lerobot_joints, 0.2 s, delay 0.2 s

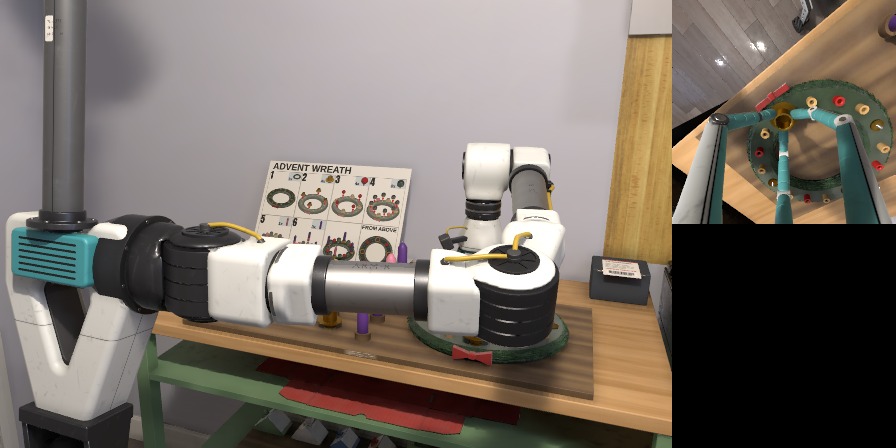R joints 96 85 -71 95 -90 106 165, 465 -502 921, 0 -1 -100, 92 40 0, 23, tips 0 -19 199, 16 9 199, -15 8 199. Torso joints 227. Base. Camera -540 -656 1371, 89 38 -25, 39 -92 -1
{"j1.pos": 95.5, "j2.pos": 85.4, "j3.pos": -70.6, "j4.pos": 94.6, "j5.pos": -89.7, "j6.pos": 105.6, "j7.pos": 165.5, "grip.pos": 13, "thumb_x.pos": 0.0, "thumb_y.pos": -19.3, "thumb_z.pos": 199.4, "index_x.pos": 15.6, "index_y.pos": 8.7, "index_z.pos": 199.2, "middle_x.pos": -14.8, "middle_y.pos": 8.0, "middle_z.pos": 199.3, "t1.pos": 226.8, "forward.pos": 0.0, "left.pos": 0.0, "turn_left.pos": 0.0}

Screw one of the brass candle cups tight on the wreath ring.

{"j1.pos": 95.4, "j2.pos": 85.4, "j3.pos": -70.2, "j4.pos": 94.7, "j5.pos": -89.7, "j6.pos": 105.8, "j7.pos": 156.5, "grip.pos": 6, "thumb_x.pos": 0.0, "thumb_y.pos": -18.1, "thumb_z.pos": 199.4, "index_x.pos": 15.6, "index_y.pos": 8.7, "index_z.pos": 200.0, "middle_x.pos": -14.9, "middle_y.pos": 8.2, "middle_z.pos": 200.2, "t1.pos": 226.9, "forward.pos": 0.0, "left.pos": 0.0, "turn_left.pos": 0.0}
